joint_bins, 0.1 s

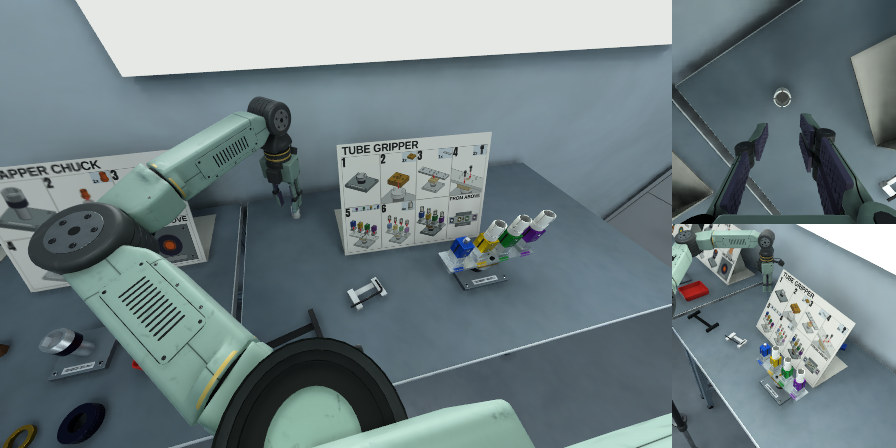R joints -51 99 83 96 79 96 -17, 745 18 94, -1 0 -100, -48 -88 1, 40. Torso joints 616. Base. Head -12 48. Camera 233 -17 544, 65 -14 -74, -21 -98 0

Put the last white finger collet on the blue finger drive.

133 127 130 122 130 127 131 85 128 128 128 128 128 128
